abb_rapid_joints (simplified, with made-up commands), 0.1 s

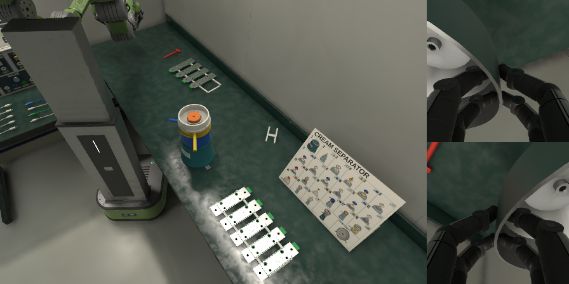R joints -9 31 30 46 146 99 69, 737 -109 1055, 42 0 -91, 0 100 0, 0, tips 19 -4 146, 18 8 146, -18 7 146, -18 -6 146. L joints -9 28 41 34 148 93 71, 738 107 1052, 42 0 -91, 0 100 0, 0, tips 19 5 146, 18 -7 147, -18 -6 146, -18 6 146. Torso joints 841. Base. Camera -1053 -612 1919, 64 1 -77, -1 -100 -2
T_ROB_R: MoveAbsJ [-9.2,30.6,30.1,46.3,145.8,98.7,68.9], v10, fine, tool0;
T_ROB_R: g_MoveTo 0.0;
T_ROB_R: Set_thumb [18.9,-4.5,146.4];
T_ROB_R: Set_index [18.4,7.9,146.1];
T_ROB_R: Set_middle [-18.4,6.7,146.0];
T_ROB_R: Set_ring [-18.4,-5.9,145.7];
T_ROB_L: MoveAbsJ [-9.3,27.8,40.8,34.2,148.3,93.2,71.3], v10, fine, tool0;
T_ROB_L: g_MoveTo 0.0;
T_ROB_L: Set_thumb [18.6,4.9,146.4];
T_ROB_L: Set_index [18.4,-7.5,146.6];
T_ROB_L: Set_middle [-18.4,-6.4,145.6];
T_ROB_L: Set_ring [-18.4,6.1,146.1];
Set_torso [841.0];
Set_base [0.0,0.0,0.0];

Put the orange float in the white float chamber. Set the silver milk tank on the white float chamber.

T_ROB_R: MoveAbsJ [-9.5,29.0,33.4,47.9,143.6,103.3,67.0], v150, fine, tool0;
T_ROB_R: Set_thumb [18.8,19.3,131.8];
T_ROB_R: Set_index [18.4,-25.3,124.7];
T_ROB_R: Set_middle [-18.4,-25.6,124.9];
T_ROB_R: Set_ring [-18.4,24.2,125.9];
T_ROB_L: MoveAbsJ [-9.6,25.5,44.8,35.8,146.3,97.5,69.6], v200, fine, tool0;
T_ROB_L: Set_thumb [18.5,-19.5,131.5];
T_ROB_L: Set_index [18.4,28.3,123.3];
T_ROB_L: Set_middle [-18.4,25.2,124.6];
T_ROB_L: Set_ring [-18.4,-26.1,124.0];
Set_base [-0.2,0.0,0.0];
